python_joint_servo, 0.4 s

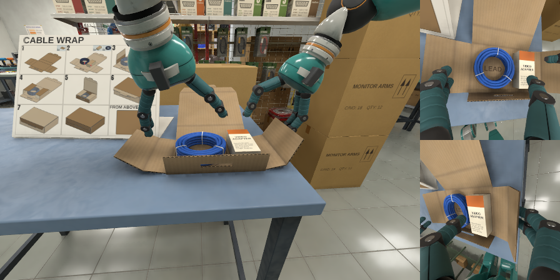R joints 70 90 -74 107 -71 48 -41, 462 -313 934, 25 40 -88, -34 -82 -46, 86, tips 0 -51 145, 12 51 147, -12 51 146. L joints 117 26 -105 94 -97 40 -9, 486 -121 959, 36 -33 -87, -36 -91 19, 126, tips 0 76 146, 12 -74 146, -12 -74 146. Torso joints 483. Base. Head -25 27. Camera 191 -39 1067, 81 -38 -46, -42 -91 0
right.servo_j([1.230, 1.578, -1.296, 1.873, -1.234, 0.840, -0.720])
right.gripper.move(0.086)
right.move_thumb(0.000, -0.051, 0.145)
right.move_index(0.012, 0.051, 0.147)
right.move_middle(-0.012, 0.051, 0.146)
left.servo_j([2.045, 0.458, -1.838, 1.639, -1.697, 0.706, -0.153])
left.gripper.move(0.126)
left.move_thumb(0.000, 0.076, 0.146)
left.move_index(0.012, -0.074, 0.146)
left.move_middle(-0.012, -0.074, 0.146)
torso.move(0.483)
base.move(0.000, 0.000, 0.000)
head.move(-0.435, 0.473)

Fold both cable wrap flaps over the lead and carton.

right.servo_j([1.230, 1.576, -1.296, 1.874, -1.236, 0.838, -0.719])
right.gripper.move(0.085)
right.move_thumb(0.000, -0.052, 0.145)
right.move_index(0.012, 0.050, 0.147)
right.move_middle(-0.012, 0.050, 0.147)
left.servo_j([2.044, 0.450, -1.840, 1.635, -1.701, 0.709, -0.148])
